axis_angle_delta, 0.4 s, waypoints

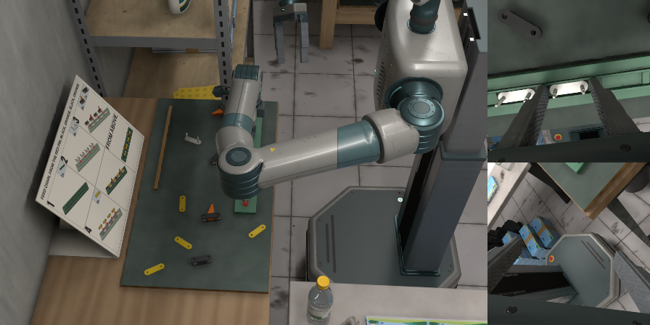R 359 -247 105, -8 68 -73, 51 -60 -61, 128. L 481 37 44, 0 0 -100, -2 -100 0, 59. Base. Camera 399 1239 1496, 5 -61 -79, -100 -5 -3

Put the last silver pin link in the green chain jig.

right position: 0.0 0.0 0.0; rotation: -1.00 0.09 -0.04 0.1
left position: 0.0 0.0 0.8; gripper: 6.0
base: 0.0 0.0 0.0
